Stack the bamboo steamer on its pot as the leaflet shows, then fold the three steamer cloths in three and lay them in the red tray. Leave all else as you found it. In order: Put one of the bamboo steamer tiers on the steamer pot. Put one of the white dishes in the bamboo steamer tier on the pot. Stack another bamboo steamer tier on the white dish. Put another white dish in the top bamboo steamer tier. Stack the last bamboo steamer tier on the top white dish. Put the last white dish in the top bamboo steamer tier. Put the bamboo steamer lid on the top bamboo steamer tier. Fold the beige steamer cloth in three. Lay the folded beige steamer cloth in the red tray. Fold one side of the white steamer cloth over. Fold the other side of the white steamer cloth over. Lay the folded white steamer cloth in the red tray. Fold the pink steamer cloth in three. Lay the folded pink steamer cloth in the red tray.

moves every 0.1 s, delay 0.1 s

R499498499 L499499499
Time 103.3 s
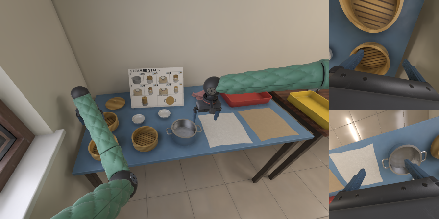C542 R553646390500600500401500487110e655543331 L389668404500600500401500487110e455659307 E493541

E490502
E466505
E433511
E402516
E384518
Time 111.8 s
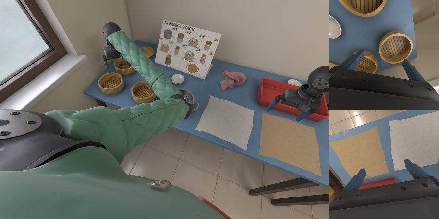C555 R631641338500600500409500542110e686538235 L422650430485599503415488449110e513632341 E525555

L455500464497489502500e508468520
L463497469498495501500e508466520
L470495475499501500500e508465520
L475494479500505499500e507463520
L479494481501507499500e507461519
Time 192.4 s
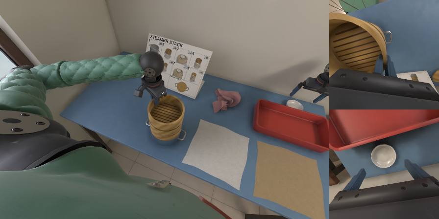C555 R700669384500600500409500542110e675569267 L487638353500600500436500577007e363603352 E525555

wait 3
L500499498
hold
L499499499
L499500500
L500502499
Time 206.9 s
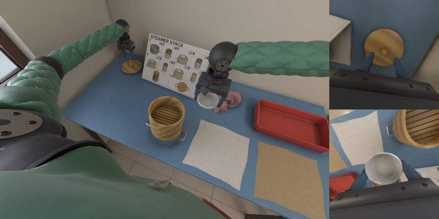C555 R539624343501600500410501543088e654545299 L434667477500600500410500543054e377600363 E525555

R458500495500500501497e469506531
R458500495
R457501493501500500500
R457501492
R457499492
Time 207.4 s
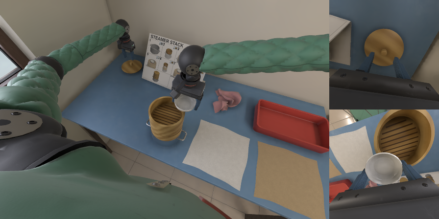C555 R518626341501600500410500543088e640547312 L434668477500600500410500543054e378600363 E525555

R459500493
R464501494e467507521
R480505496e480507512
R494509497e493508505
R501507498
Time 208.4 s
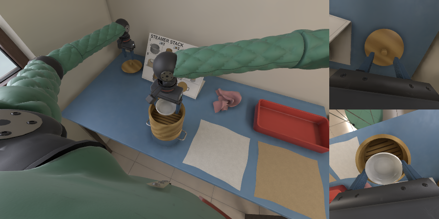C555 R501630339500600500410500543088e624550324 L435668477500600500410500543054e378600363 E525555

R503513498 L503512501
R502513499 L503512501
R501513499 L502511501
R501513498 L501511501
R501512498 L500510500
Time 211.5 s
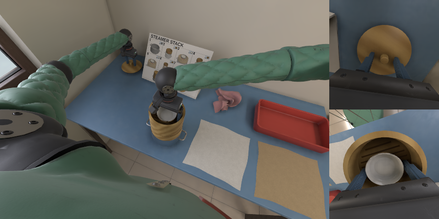C555 R502643338501600500410500543099e624559323 L435683479499600500410500543048e385606364 E525555

L501498498500500499494
hold
L500498498501500500494
hold
L500498499500500500494
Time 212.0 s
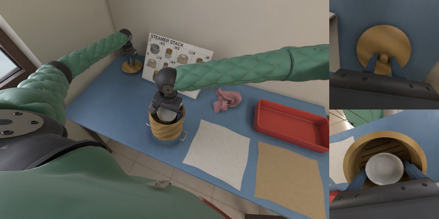C555 R502643338501600500410500543099e624559324 L436683479500600500410500543036e384606364 E525555

hold
L500498499500500500494
hold
L500498498500500500494
hold
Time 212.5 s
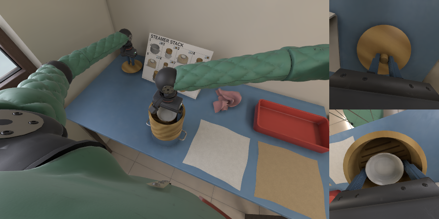C555 R502643338501600500410500543099e623559324 L435683479500600500410500543021e384606364 E525555

L501498498500500500494
hold
hold
L500498499
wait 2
R500493499 L500487498
R500487500 L499476498e504492506
R501483499 L498470497
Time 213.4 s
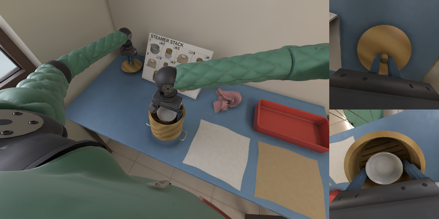C555 R502641338501600500410500543099e623559323 L435680479500600500410500543021e384606364 E525555

R502480498e501489500 L499471496
R501474498e501487500 L499472495
R500469498e501484500 L498472494
R502469497 L498472491
R506473496 L496474487
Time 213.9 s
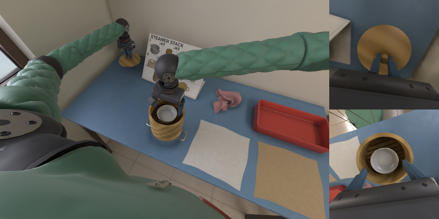C555 R503629338500600500410500543099e625551323 L434666477500600500410500543021e378600363 E525555

R518480495 L493471480
R531489493 L491472472
R539496490 L492473466
R542499490e535500474 L493473463
R542500490e533499473 L493476464
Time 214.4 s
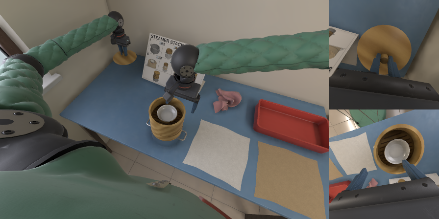C555 R517622335500600500410500543099e637546315 L430652464500600500410500543021e365593356 E525555

R542500490e535500470 L492477466
R542499490e532500469 L491477466
R542498490e532499467 L490475467
R543498489e533499464 L490475467
R544499488e532500462 L491476466
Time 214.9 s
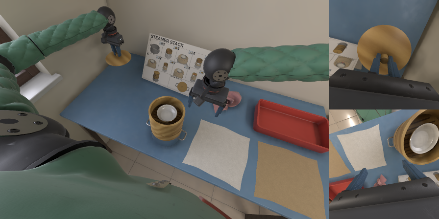C555 R539622331500600500410500543099e656544298 L426639446500600500410500543021e349583346 E525555

R545499489e531500460 L493476466
R544501489e528503460 L495479466
R543503490e526503460 L498482467
R542503490500500500497e524502459 L502484467
R542503490500500500497e520503460 L506487466
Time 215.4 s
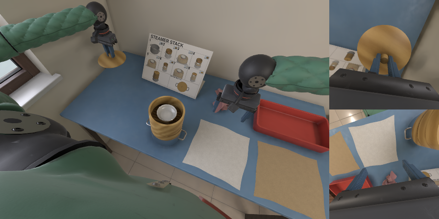C555 R566623325500600500410500543096e676544269 L423628427500600500410500543021e336568335 E525555

R542503491500500500497e518504460 L510490465
R543504492e516503460 L516492465
R540505493500500499496e513503465 L518494470e501500501
R525503496e507501482 L511496482
R509501498e501501498 L504498493e503503504
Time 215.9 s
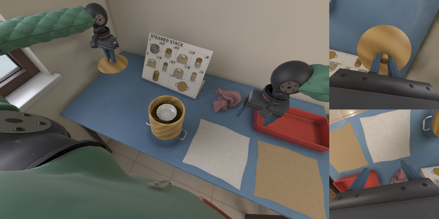C555 R585627323500600500409500542089e685546249 L430625412500600500410500543021e332563331 E525555

hold
hold
hold
hold
hold
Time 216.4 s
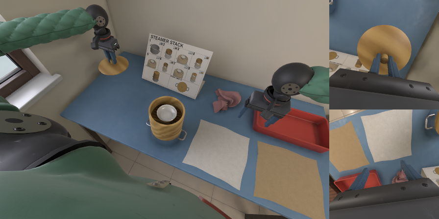C555 R586626322501600500409501542089e685545249 L430625412500600500410501543021e332563331 E525555

L502497497
R501500498
hold
hold
hold
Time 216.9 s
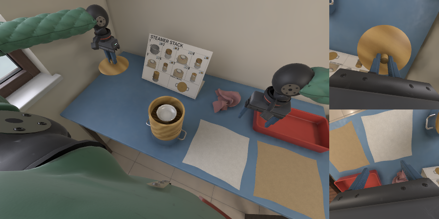C555 R586627322501600500409500542089e685546249 L430625411500600500410500543021e332563331 E525555

R518501493500500500497 L512496486
R536505488500500500497 L525494473
R543508486 L530494467
R543509487500500500497e507504464 L530496467
R542510490500500500500e506501466 L529498469
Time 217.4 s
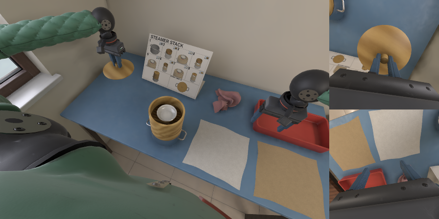C555 R600629318500600500409500542083e689548234 L440624401500600500410500543021e333564332 E525555

R541509492500500500497 L528497470
R540508492 L529496470
R538506492500500500497 L531497468
R524503494 L531496468
R509500496501501499497 L530496468
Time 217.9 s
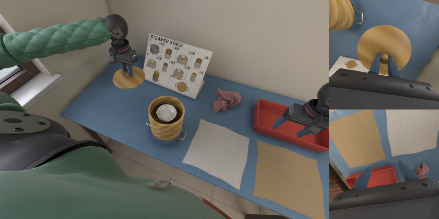C555 R622634315500600500409500543077e691549214 L456623385500600500410500543021e338572338 E525555

L529498469
R499499499500500500496 L529499469
L529499468e526525520
L528498469
L528496469
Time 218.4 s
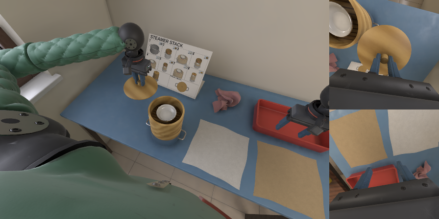C555 R622634314500600500410500543070e691550212 L472623368500600500410500543021e348585346 E525555

L528495469
L529495470e536522523
L529496471e536510526
L530496471e537501529
L530497470e538494530
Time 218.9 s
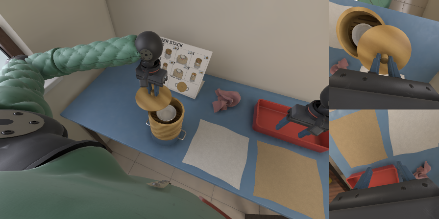C555 R622634314500600500410500543070e691550212 L488621352500600500410500543021e364595358 E525555

L528497469e539495528
L524498472e536497523
L515502483e522497514
L506505492e508494507
L500507497
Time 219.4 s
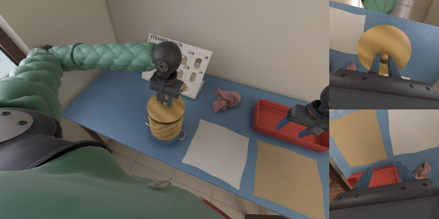C555 R622634314500600500410500543070e690549212 L500622339500600500410500543021e381592371 E525555

L498507499
L498505499
hold
hold
hold
hold
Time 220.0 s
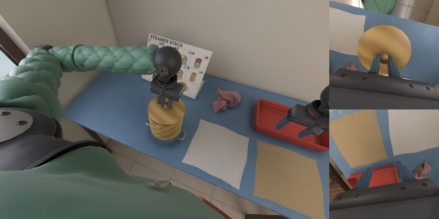C555 R622634314500600500410500543070e690549212 L501624339500600500410500543021e381592371 E525555

hold
R497498501 L497499501
R496498502
L498499501
L498499500
hold
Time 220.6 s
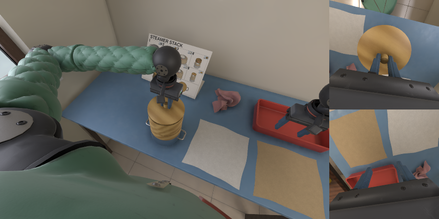C555 R621634315500600500410500543070e690549213 L500625339500600500410500543021e381592371 E525555

hold
L499500499
L499502499
L499503500
L498503500
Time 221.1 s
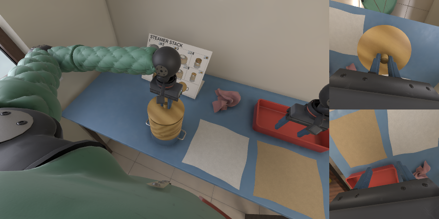C555 R621634315500600500410500543070e690549213 L500625339500600500410500543021e380592370 E525555

L498503500
L499502499
L499502499
L499502499
hold
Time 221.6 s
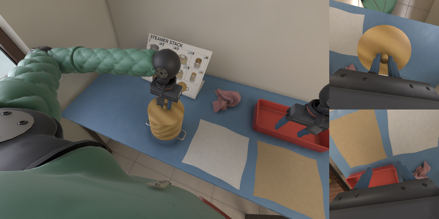C555 R621634315500600500410500543070e690549213 L500627340500600500410500543021e380593370 E525555

hold
L499501499500500500521
hold
hold
hold
hold
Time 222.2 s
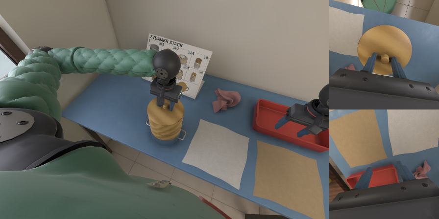C555 R621634315500600500410500543070e690549213 L500628340500600500410500543042e380593370 E525555

hold
L499493499
L499485499
L499482500
L500482501
L502481505
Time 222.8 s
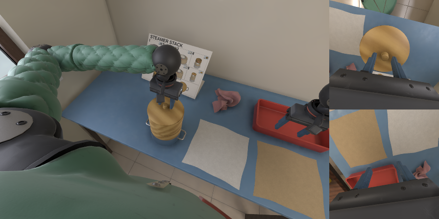C555 R621634315500600500410500543070e690549213 L500623340500600500410500543042e380591371 E525555

L503480510
L504480512e507488507
L504481512e507482508
L502488506e504487506
hold
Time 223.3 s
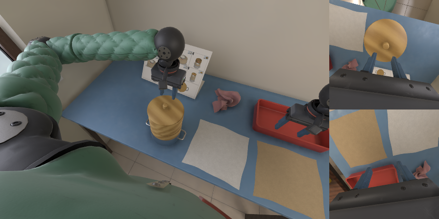C555 R621634315500600500410500543070e690549213 L502613345500600500410500543042e383585374 E525555

L499499499
hold
hold
B499495500
B497487500
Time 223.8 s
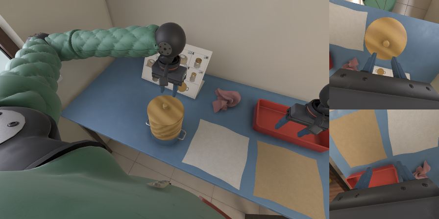C555 R621634315500600500410500543070e690549213 L502612345500600500410500543042e383583375 E525555

B496478500
B494470500
B492462500
B490456500
B489450499
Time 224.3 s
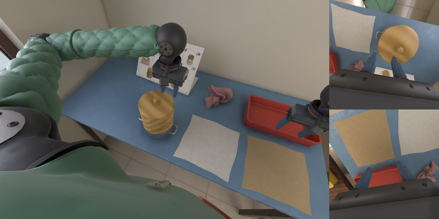C555 R622634314500600500410500543070e689549213 L503612345500600500410500543042e382583376 E525555

B489448499
B488446500
B488445500
B489448499
B489450499
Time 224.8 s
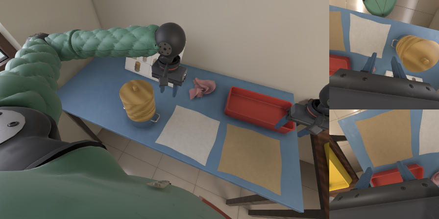C555 R621634315500600500410500543070e688549215 L502612346500600500410500543042e380583377 E525555

B490454500
B491460500
B492467499
L497499500 B495476499
B497486500
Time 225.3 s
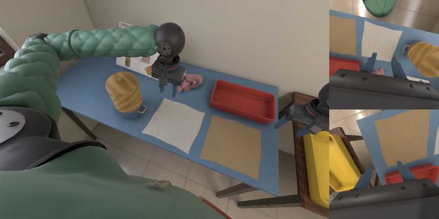C555 R620634315500600501410499543070e688549215 L502612346500600500410500543042e380583376 E525555

hold
hold
hold
hold
hold
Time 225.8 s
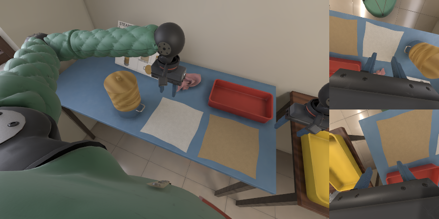C555 R621634315500600500410500543070e691549213 L502612346500600500410500543042e383583374 E525555

R501499498 L501498498 E497500
L499499499 E479500
E450500
E423500
E413500
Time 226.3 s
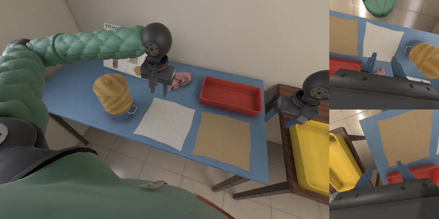C555 R610634329500600500405500532070e691549236 L488612345500600500405500532042e366583360 E518555

E424500
hold
hold
hold
hold
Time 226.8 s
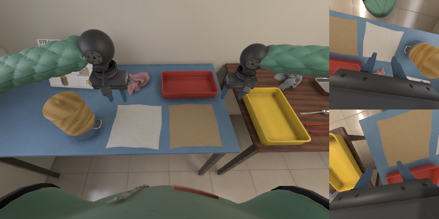C555 R575634358500600500400500501070e680549294 L454612336500600500400500501042e334583313 E500555

hold
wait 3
Le498489502
Le496478503
Le496476503
Le497477503
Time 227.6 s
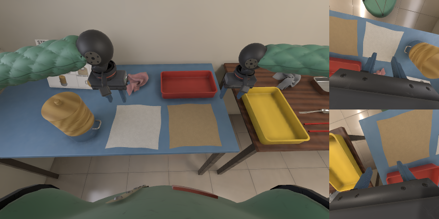C555 R575634358500600500400500501070e680549295 L454612336500600500400500501042e332578313 E500555

Le498476503
Le498476503
Le500479503
Le500477503
Le501477503
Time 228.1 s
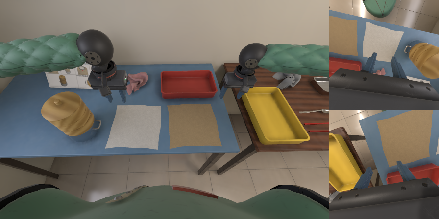C555 R575634358500600500400500501070e680549295 L454612336500600500400500501042e330562314 E500555

Le499478502
Le500478502
Le502478503
Le503477503
Le503477503
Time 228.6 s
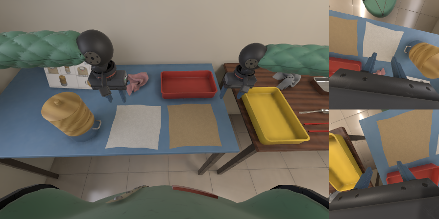C555 R575634358500600500400500501070e680549295 L454612336500600500400500501042e330552315 E500555

R499498499 Le504477503
Le505478503
Le503478502
Le506478503
Le505477503
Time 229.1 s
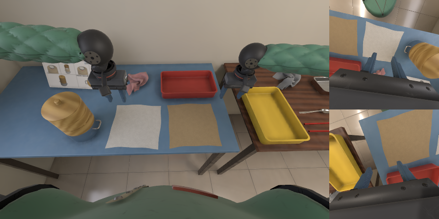C555 R575634358500600500400500501070e680549295 L454612336500600500400500501042e331538315 E500555

Le506477503
Le507476503
Le508476503
Le509475503
Le510475503
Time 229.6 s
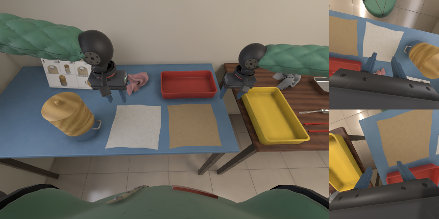C555 R575634358500600500400500501070e680549295 L454612336500600500400500501042e334525316 E500555

Le508477502
hold
hold
hold
R498499498500499500497 L501500499500501500500
